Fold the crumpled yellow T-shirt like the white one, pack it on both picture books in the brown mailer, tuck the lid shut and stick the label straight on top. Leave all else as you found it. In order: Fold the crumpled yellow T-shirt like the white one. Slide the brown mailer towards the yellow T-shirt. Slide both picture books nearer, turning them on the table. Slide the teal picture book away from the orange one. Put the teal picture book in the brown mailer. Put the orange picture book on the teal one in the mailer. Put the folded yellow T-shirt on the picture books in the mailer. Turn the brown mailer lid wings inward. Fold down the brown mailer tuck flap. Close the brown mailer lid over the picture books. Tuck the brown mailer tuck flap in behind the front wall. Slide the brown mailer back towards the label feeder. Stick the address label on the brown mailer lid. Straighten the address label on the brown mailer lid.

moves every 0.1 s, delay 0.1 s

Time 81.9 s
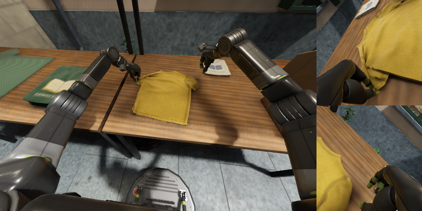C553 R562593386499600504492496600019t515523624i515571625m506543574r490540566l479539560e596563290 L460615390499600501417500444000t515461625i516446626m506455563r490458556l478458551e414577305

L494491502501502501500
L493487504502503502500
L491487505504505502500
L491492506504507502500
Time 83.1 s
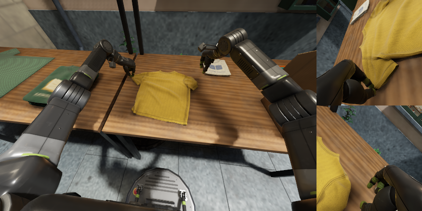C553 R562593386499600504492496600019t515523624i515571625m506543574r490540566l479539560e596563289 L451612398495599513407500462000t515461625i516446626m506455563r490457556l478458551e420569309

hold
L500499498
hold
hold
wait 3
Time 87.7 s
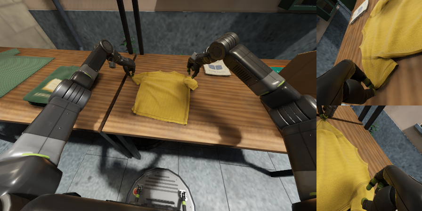C553 R540592371501600504460497591011t515529624i516566625m507543574r490540566l478539559e597567288 L450612398494599513407500463000t515461625i516447626m506455563r490457556l478458551e421568310

R454499470499480499500e489500506
R454499471499481499500t500499500
R455499472499481499500
R454500474499480499500
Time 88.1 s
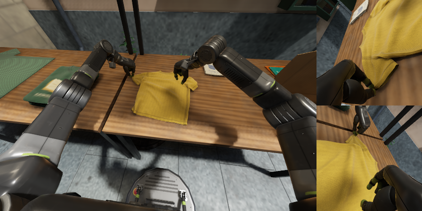C553 R523593360502600503438499578014t515526624i515567625m507543574r490540566l478539559e594567290 L450612399494599513407500463000t515461625i516447626m506455563r490457556l478458551e421568310

R454500475499480499500
R454500476499481499500
R454500478499481499500
R455503479498481500500
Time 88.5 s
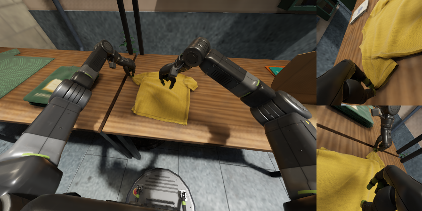C553 R505593351503600503420501560014t515526624i515567625m507543574r490540566l478539559e586568294 L450612399494599513407500463000t515461625i516447626m506455563r490457556l478458551e421568310

R455506480498480500500
R455511479498480500500
R454514479498480500500
R453518480498481500500e463506506
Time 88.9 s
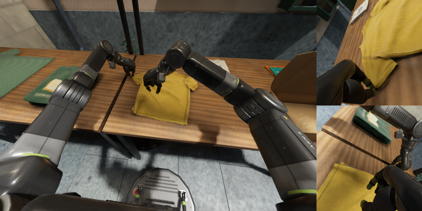C553 R488595343504600501407503537014t515526624i515567625m507543574r490540566l478539559e574569298 L450612399494599513407500463000t515461625i516447626m506455563r490457556l478458551e422568310

R454519482498482500500
R458517484499483500500
R464515486499485500500e467500503
R472511489499488500500e476493503
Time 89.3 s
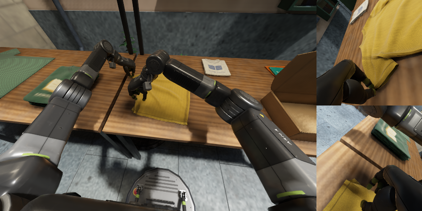C553 R471603337504600499401504514014t515526624i515567625m507543574r490540566l478539559e560571300 L451612399494599513407500463000t515461625i516447626m506455563r490457556l478458551e422568310

R480507492499492500500e483489503
R489503496500496501500e491492501
hold
R501499499
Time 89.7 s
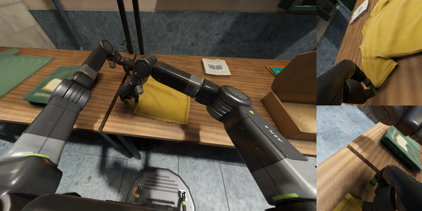C553 R462606333505600499400505501014t515526624i515567625m507543574r490540566l478539559e552568301 L451612399494599513407500463000t515461625i516447626m506455563r490457556l478458551e422568310

R502499498500500500500
hold
hold
hold
hold
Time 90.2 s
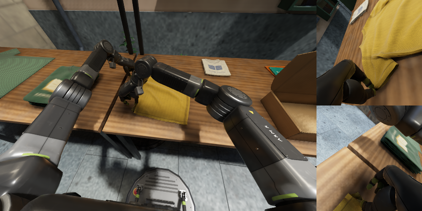C553 R462607333504600499400504501014t515526624i515567625m507543574r490540566l478539559e553568301 L451612399494599513407500463000t515461625i516447626m506455563r490457556l478458551e422568310

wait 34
R502502498500499500500
R503506496e503499500
R503513495500498500500e505498501
R503516494500497500500e505496501
R502517495e503499500
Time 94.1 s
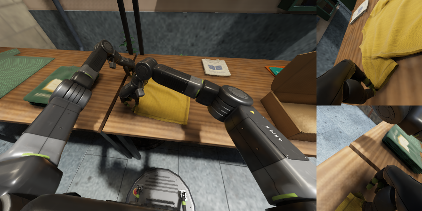C553 R462609333505600499400505500014t515526624i515567625m507543574r490540566l478539559e554568301 L451612399494599513407500463000t514461625i516447626m506455563r490457556l478458551e422568310

R501514497e501499500
R500511498e500499500
R500508498e500499500
R501504499e500499500
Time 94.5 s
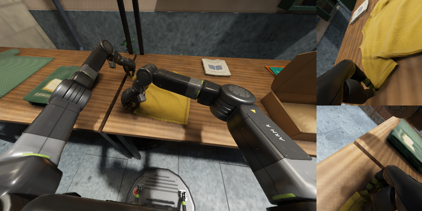C553 R462615331505600498400505498014t515526624i515567625m507543574r490540566l478539559e555567301 L451612399494599513407500463000t514461625i516447626m506455563r490457556l478458551e422568310

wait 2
R501502499
Ri500501501
hold
Ri499502501
hold
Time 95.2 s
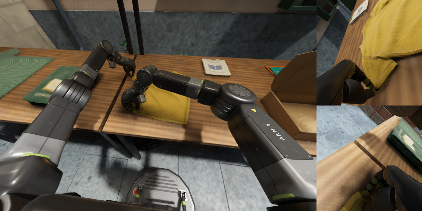C553 R462615332504600499400504498015t515525624i515567626m507543574r490540566l478539559e555566301 L451612399494599513407500463000t514461625i516447626m506455563r490457556l478458551e422568310

Rt501505500i500496500
Rt500506500i500495500
Ri500494500
Rt500505500i501493500
Rt500505500i501492500
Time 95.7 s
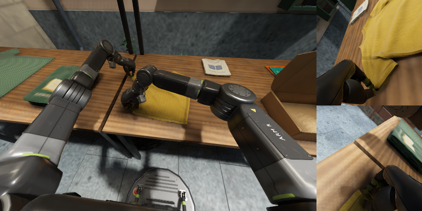C553 R462615332504600499400504497008t515530625i515564626m507543574r490540566l478539559e555566301 L451612399494599513407500463000t514461625i516447626m506455563r490457556l478458551e422568310

Rt500505500i501491499
Rt500505500i501490499
Rt500505500i501490499
Rt500506500i501492499
